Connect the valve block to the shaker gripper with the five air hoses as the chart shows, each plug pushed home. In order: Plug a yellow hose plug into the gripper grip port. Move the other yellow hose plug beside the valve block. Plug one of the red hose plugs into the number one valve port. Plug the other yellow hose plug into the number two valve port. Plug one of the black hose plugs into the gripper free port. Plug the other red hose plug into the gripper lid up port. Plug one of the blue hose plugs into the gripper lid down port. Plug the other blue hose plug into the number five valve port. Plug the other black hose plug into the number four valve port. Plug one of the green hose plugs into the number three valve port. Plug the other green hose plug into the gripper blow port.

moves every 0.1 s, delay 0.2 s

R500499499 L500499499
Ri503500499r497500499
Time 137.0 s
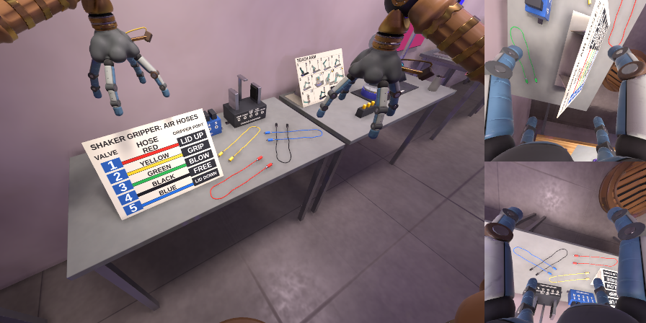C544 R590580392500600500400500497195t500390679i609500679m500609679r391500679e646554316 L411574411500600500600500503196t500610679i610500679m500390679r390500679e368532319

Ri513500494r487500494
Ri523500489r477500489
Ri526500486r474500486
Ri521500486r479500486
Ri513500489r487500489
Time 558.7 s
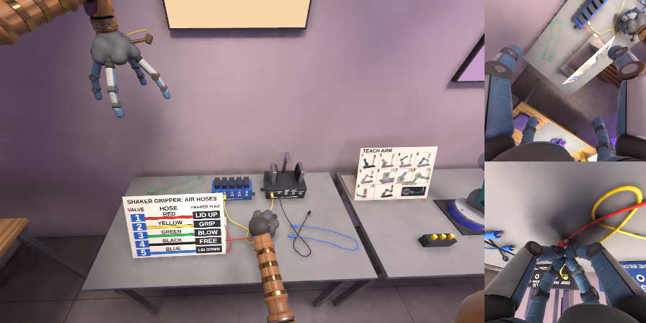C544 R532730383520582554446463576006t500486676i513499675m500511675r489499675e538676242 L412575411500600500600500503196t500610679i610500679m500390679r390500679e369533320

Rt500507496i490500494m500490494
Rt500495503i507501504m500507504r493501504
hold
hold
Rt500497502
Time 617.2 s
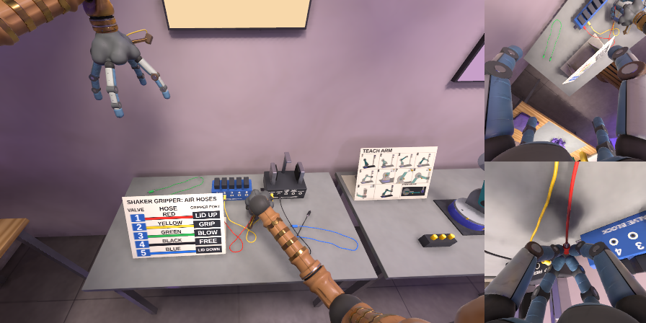C544 R524721407506579561463445575010t500484679i519504678m500513676r487500677e577673276 L411575410500600500600500503196t500610679i610500679m500390679r390500679e369533319

R501494504503494506500
R501495504503495506500
R501495503503496507500
R501495503503496508500
R501494504504496508500
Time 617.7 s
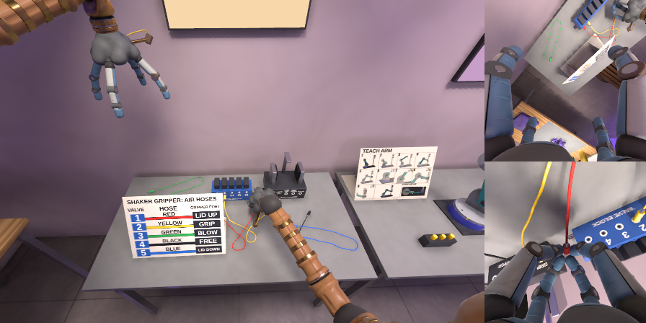C544 R524717409491575565462437568010t500484679i519504678m500513676r487500677e578674271 L411575411500600500600500503196t500610679i610500679m500390679r390500679e369533319

R501493505504496507500
R500493505503496507500
R501494505503496508500
R501495505504496508500
R500495505504496508500
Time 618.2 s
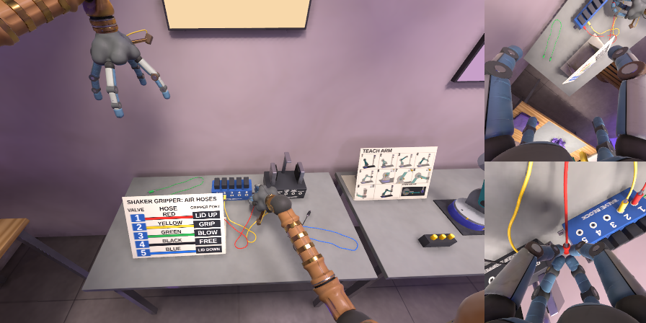C544 R523714413476569568467428561010t500484679i519504678m500513676r487500677e579674268 L411575411500600500600500503196t500610679i610500679m500390679r390500679e369533319

R500496505504496508500
R501497506504497507500
R501498507503497507500
R500498508503497508500
R501498511503497508500
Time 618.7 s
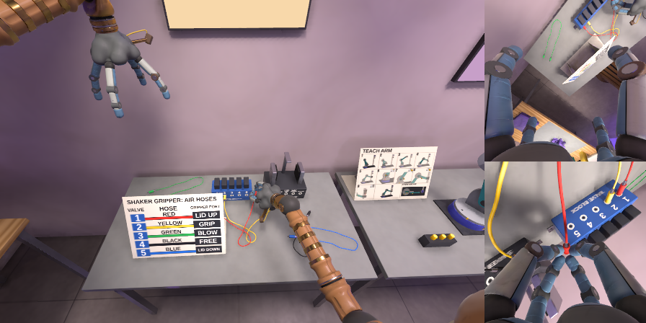C544 R522712417462560571474420554010t500484679i519503678m500513676r487500677e583674267 L411575411500600500600500503196t500610679i610500679m500390679r390500679e368533319

R501498513503498508500
R502498512503498507500i495497498m500499500r501500499
R501498508502498505500t500504498i494497498r502500499
Ri493497497m500498499r503500499
Rt500503498i496497498m499500500r500501500
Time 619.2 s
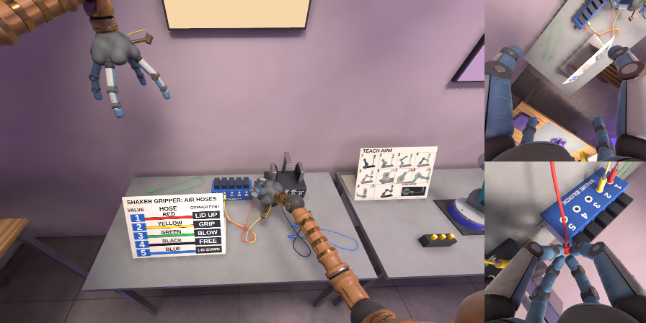C544 R521711423451550571483414548010t500484679i519503678m500513676r488500677e591670274 L411575410500600500600500503196t500610679i610500679m500390679r390500679e368533319

hold
hold
Rt500502499
R500501499
R498502499
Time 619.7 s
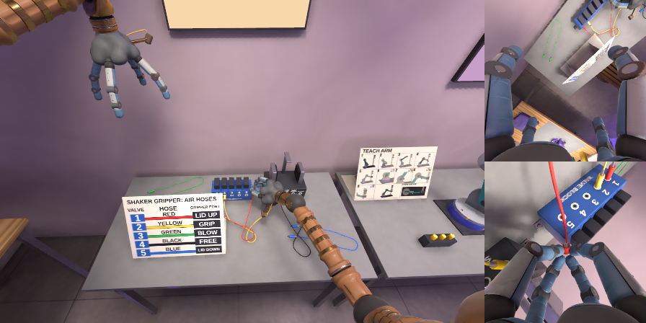C544 R521711424449548571485413548010t500484678i519504678m500513677r488500677e592670275 L411575410500600500600500503196t500610679i610500679m500390679r390500679e368533319

R498503498
R498503497
R498502497
R499501498
R499501499
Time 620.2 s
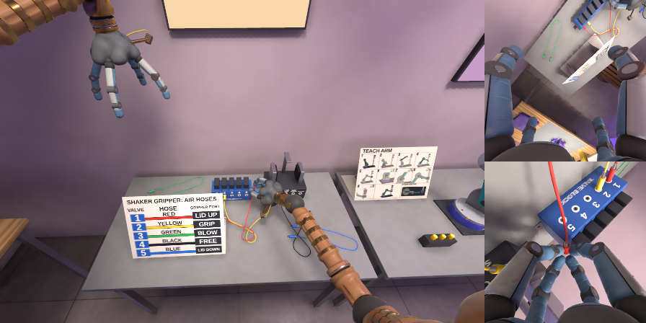C544 R520712424449548571485413548010t500484678i519504678m500513677r488500677e591670275 L411575410500600500600500503196t500610679i610500679m500390679r390500679e368533319

R499501499
R498501499
R498502499
Rt500502499i496495498r501500499
Rt500503499i495495498m500498499r502500499
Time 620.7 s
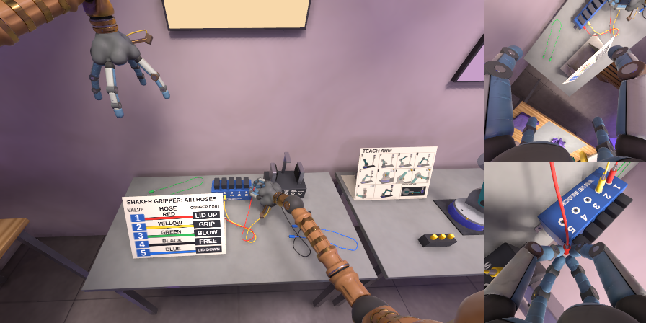C544 R520713424449548571485413548009t500484678i518505678m500513677r488500677e591670275 L411575411500600500600500503196t500610679i610500679m500390679r390500679e368533319

Ri495495498
Ri494495498m500497499r503500499
Rm500498499
R498501498i495494498m500499499r501501499
R497501498t500502499i496494498
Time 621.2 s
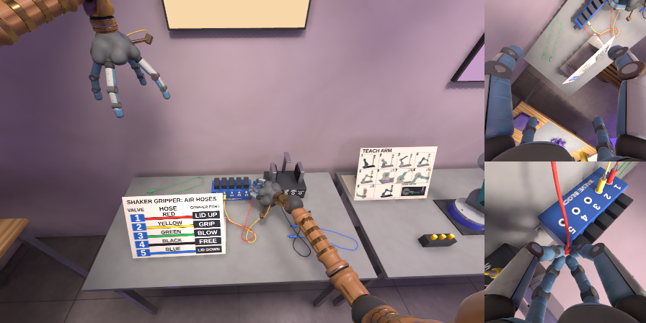C544 R519713424449548571485413548008t500485678i517506678m500512676r488499676e591670275 L411575411500600500600500503196t500610679i610500679m500390679r390500679e368533319

R497502497r500501500
Rt500501499m499500500
hold
R497502497500500500500i497494499
Rt500501500
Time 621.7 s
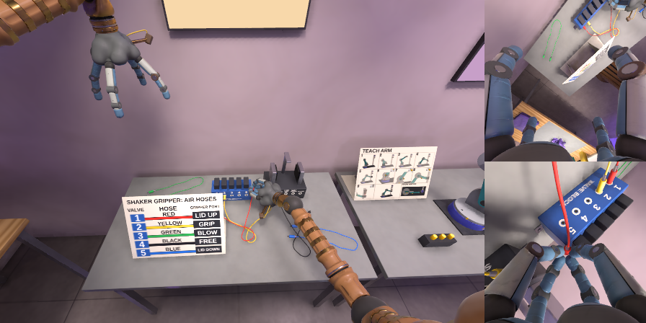C544 R519713424449548572485413548008t500486677i517506678m500513676r488500676e590670275 L411575411500600500600500503196t500610679i610500679m500390679r390500679e368533319

R496502497
Ri498493499
hold
hold
R496502497
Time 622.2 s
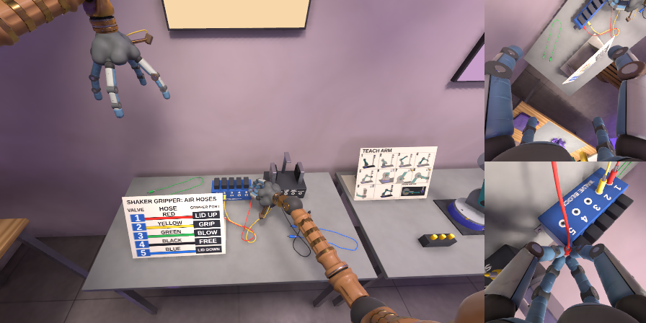C544 R519713424450548572485413547008t500486677i517507677m500513677r488500677e590670275 L411575411500600500600500503196t500610679i610500679m500390679r390500679e368533319

hold
hold
R495503497
R495503496
hold
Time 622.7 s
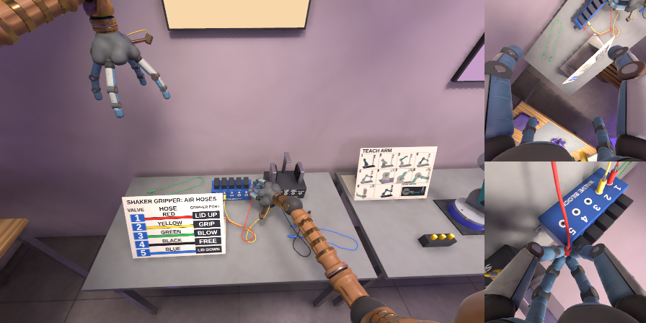C544 R519714424450548572485413547008t500486677i517507677m500513677r488500677e590670275 L411575411500600500600500503196t500610679i610500679m500390679r390500679e368533319

R496502497
R496502497
hold
hold
hold
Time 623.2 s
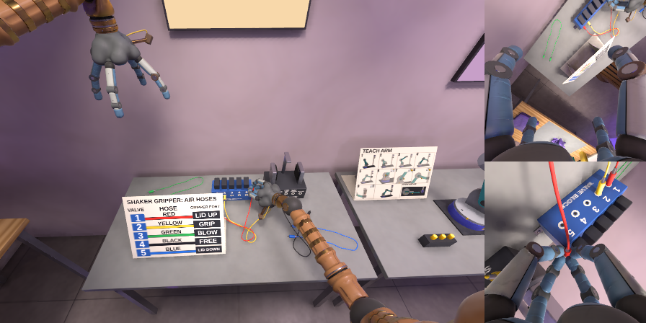C544 R518714423450548572485413547009t500485678i517508677m499514677r488500677e589671274 L411575411500600500600500503196t500610679i610500679m500390679r390500679e368533319

hold
hold
R498503498
R498503497
R498503497
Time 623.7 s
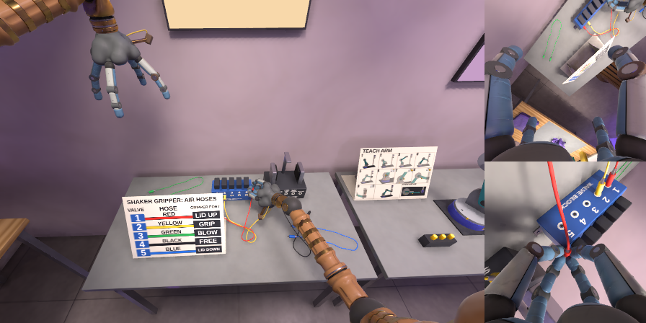C544 R518714423450548572485413547010t500485678i517508677m499514677r488500677e589671274 L411575411500600500600500503196t500610679i610500679m500390679r390500679e368533319

hold
R498503497
R497503496
hold
hold
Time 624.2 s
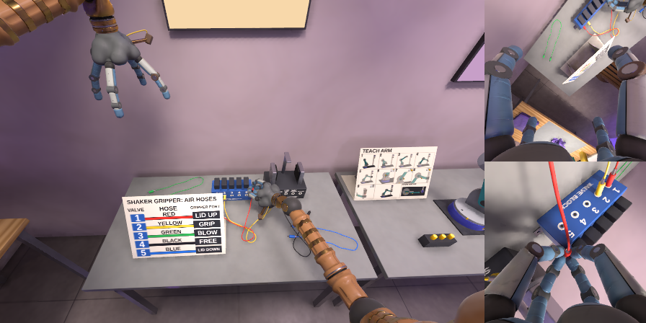C544 R518714423450548572485413547010t500485678i517508677m499514677r488500677e589671274 L411575411500600500600500503196t500610679i610500679m500390679r390500679e368533319

Rt500502499i495491498m501496498r502500499
R498503497t500508495i487491493m501488493r510500494
Rt500514492i479491488m501480487r518500488
Rt500515491i477491486m501478486r519500487
hold
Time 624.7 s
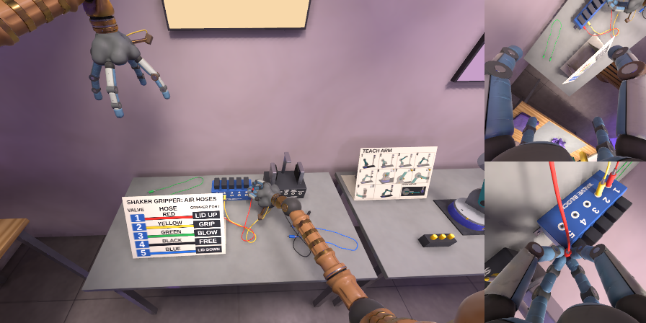C544 R518714423450548572485413547008t500486677i516509677m499514677r490500675e589671274 L411575411500600500600500503196t500610679i610500679m500390679r390500679e368533319

Ri479490487m502478486
hold
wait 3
R502499496e506498503
R507495493
R513492486500499497500i480490488r518503488
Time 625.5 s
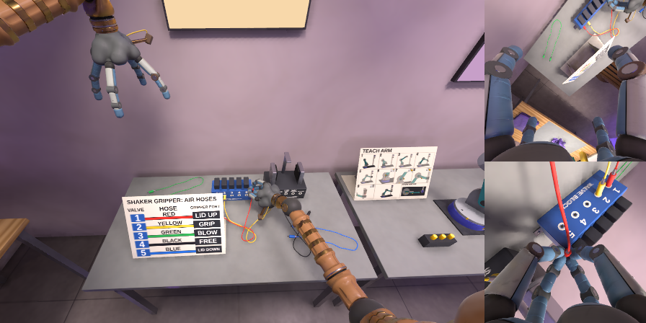C544 R518714422450548572485413547007t500486677i515509676m499513676r490499675e589671274 L411575411500600500600500503196t500610679i610500679m500390679r390500679e368533319

R516492479500498495500t500511494i487490493m501489493r509501494
R521495481500499496500t500511493m501488493r510501494
R524499486501499496500t500514492i484490491m501486491r512501492
R528502490501498496500t500516490i481490489m501484489r515501490
R530503493500498496500t500517489i480490488m501483488r516502489e522494497
